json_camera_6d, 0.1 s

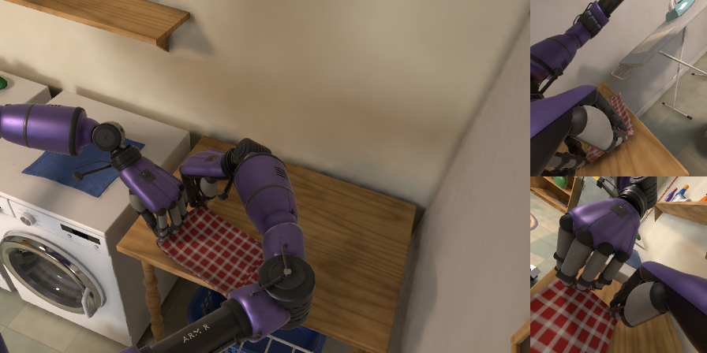R -226 83 1531, -17 67 72, -83 -50 26, 0, tips 27 70 218, 36 91 221, 7 88 218, -22 88 213, -48 91 191. L -320 174 1424, 6 77 64, -84 -32 45, 0, tips 26 -68 218, 36 -90 220, 7 -89 219, -22 -88 213, -48 -91 191. Camera 1222, 9 -70 -70
{"right": {"position": [-0.226, 0.083, 1.531], "rotation": [-0.535, 0.548, -0.643, -0.827, -0.497, 0.265], "gripper": 0.000, "thumb": [0.027, 0.070, 0.218], "index": [0.036, 0.091, 0.221], "middle": [0.007, 0.088, 0.218], "ring": [-0.022, 0.088, 0.213], "little": [-0.048, 0.091, 0.191]}, "left": {"position": [-0.320, 0.174, 1.424], "rotation": [-0.546, 0.561, -0.623, -0.836, -0.315, 0.449], "gripper": 0.000, "thumb": [0.026, -0.068, 0.218], "index": [0.036, -0.090, 0.220], "middle": [0.007, -0.089, 0.219], "ring": [-0.022, -0.088, 0.213], "little": [-0.048, -0.091, 0.191]}}

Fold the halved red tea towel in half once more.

{"right": {"position": [-0.241, 0.077, 1.556], "rotation": [-0.545, 0.556, -0.627, -0.823, -0.496, 0.275], "gripper": 0.000, "thumb": [0.029, 0.093, 0.209], "index": [0.035, 0.074, 0.214], "middle": [0.007, 0.084, 0.216], "ring": [-0.022, 0.088, 0.213], "little": [-0.048, 0.091, 0.191]}, "left": {"position": [-0.335, 0.170, 1.448], "rotation": [-0.543, 0.553, -0.631, -0.839, -0.329, 0.434], "gripper": 0.000, "thumb": [0.029, -0.093, 0.208], "index": [0.035, -0.074, 0.214], "middle": [0.008, -0.081, 0.215], "ring": [-0.022, -0.088, 0.213], "little": [-0.048, -0.091, 0.191]}}
